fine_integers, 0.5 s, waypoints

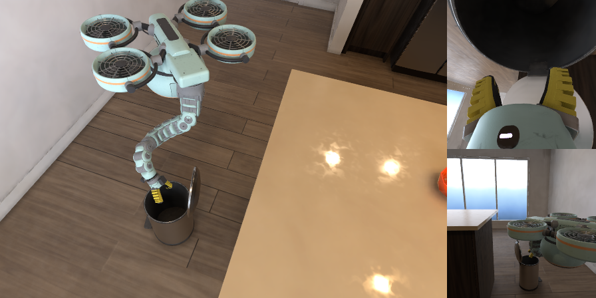R 510 -268 419, 52 27 -81, -70 69 -22, 72. Camera 1218 -337 1677, -53 29 -79, 43 90 4
51046,-26834,41895,-10486,22932,401,7165

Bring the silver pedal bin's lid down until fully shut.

51329,-24886,50789,-16379,18513,-2552,6054
